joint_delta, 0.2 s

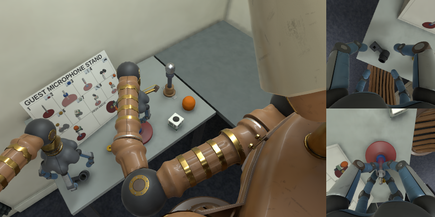R joints -74 81 95 117 101 89 19, 576 -80 117, 1 1 -100, -45 89 0, 20, tips 0 -20 178, 20 0 179, 0 20 179, -20 0 179. L joints 53 95 -106 117 -93 73 36, 598 244 107, 0 0 -100, 89 -45 0, 107, tips 0 63 178, 63 0 178, 0 -63 178, -63 0 178. Torso joints 305. Camera 103 276 973, 39 -45 -80, -75 -66 0

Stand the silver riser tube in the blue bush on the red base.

R500500500500500500500485t500508496i488499494m498489494r513500493 L495490485493484494505501t500500500i500500500m500500500r500500500
